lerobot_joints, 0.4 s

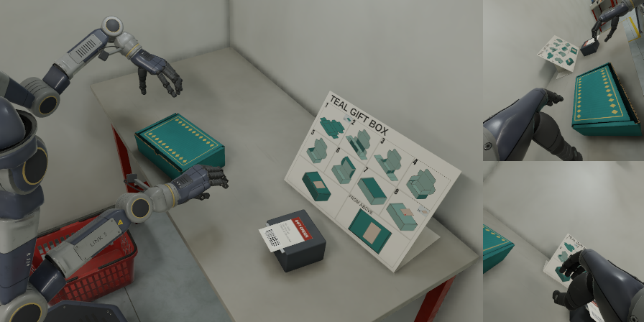R joints -37 -19 29 110 -24 -18 34, 500 -203 928, 65 0 -76, 76 0 65, 37, tips 15 21 125, 21 73 125, 4 73 125, -12 73 122, -28 75 109. L joints 28 48 -19 61 61 -89 -65, 602 219 967, 10 -18 -98, -47 86 -21, 96, tips 15 15 122, 21 -105 125, 4 -109 124, -13 -110 120, -29 -108 100. Torso joints 632. Base. Camera 21 -927 1774, 47 59 -66, 78 -63 0
{"right_j1.pos": -37.3, "right_j2.pos": -19.0, "right_j3.pos": 29.3, "right_j4.pos": 110.0, "right_j5.pos": -23.9, "right_j6.pos": -18.4, "right_j7.pos": 33.9, "right_grip.pos": 38, "right_thumb_x.pos": 15.0, "right_thumb_y.pos": 20.9, "right_thumb_z.pos": 124.5, "right_index_x.pos": 21.1, "right_index_y.pos": 72.7, "right_index_z.pos": 125.3, "right_middle_x.pos": 3.9, "right_middle_y.pos": 72.9, "right_middle_z.pos": 125.0, "right_ring_x.pos": -12.3, "right_ring_y.pos": 73.1, "right_ring_z.pos": 121.8, "right_little_x.pos": -27.6, "right_little_y.pos": 75.1, "right_little_z.pos": 109.2, "left_j1.pos": 27.9, "left_j2.pos": 48.2, "left_j3.pos": -19.0, "left_j4.pos": 61.4, "left_j5.pos": 60.7, "left_j6.pos": -88.6, "left_j7.pos": -65.2, "left_grip.pos": 100, "left_thumb_x.pos": 14.9, "left_thumb_y.pos": 15.2, "left_thumb_z.pos": 121.6, "left_index_x.pos": 21.0, "left_index_y.pos": -104.6, "left_index_z.pos": 124.5, "left_middle_x.pos": 3.7, "left_middle_y.pos": -109.0, "left_middle_z.pos": 123.9, "left_ring_x.pos": -12.6, "left_ring_y.pos": -109.6, "left_ring_z.pos": 120.5, "left_little_x.pos": -28.6, "left_little_y.pos": -107.7, "left_little_z.pos": 100.1, "t1.pos": 632.2, "forward.pos": 0.0, "left.pos": 0.0, "turn_left.pos": 0.0}

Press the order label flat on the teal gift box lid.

{"right_j1.pos": -27.5, "right_j2.pos": -18.6, "right_j3.pos": 25.5, "right_j4.pos": 103.2, "right_j5.pos": -28.4, "right_j6.pos": -3.1, "right_j7.pos": 37.2, "right_grip.pos": 38, "right_thumb_x.pos": 14.9, "right_thumb_y.pos": 21.1, "right_thumb_z.pos": 124.5, "right_index_x.pos": 21.0, "right_index_y.pos": 72.4, "right_index_z.pos": 124.9, "right_middle_x.pos": 4.3, "right_middle_y.pos": 72.6, "right_middle_z.pos": 125.1, "right_ring_x.pos": -12.4, "right_ring_y.pos": 73.0, "right_ring_z.pos": 121.8, "right_little_x.pos": -27.6, "right_little_y.pos": 74.9, "right_little_z.pos": 109.2, "left_j1.pos": 27.9, "left_j2.pos": 48.2, "left_j3.pos": -19.0, "left_j4.pos": 61.4, "left_j5.pos": 60.7, "left_j6.pos": -88.6, "left_j7.pos": -65.3, "left_grip.pos": 100, "left_thumb_x.pos": 15.0, "left_thumb_y.pos": 14.6, "left_thumb_z.pos": 122.2, "left_index_x.pos": 20.8, "left_index_y.pos": -108.1, "left_index_z.pos": 122.8, "left_middle_x.pos": 3.8, "left_middle_y.pos": -108.8, "left_middle_z.pos": 124.0, "left_ring_x.pos": -12.6, "left_ring_y.pos": -109.3, "left_ring_z.pos": 120.4, "left_little_x.pos": -28.6, "left_little_y.pos": -107.9, "left_little_z.pos": 100.2, "t1.pos": 632.2, "forward.pos": 0.1, "left.pos": 0.0, "turn_left.pos": 0.0}
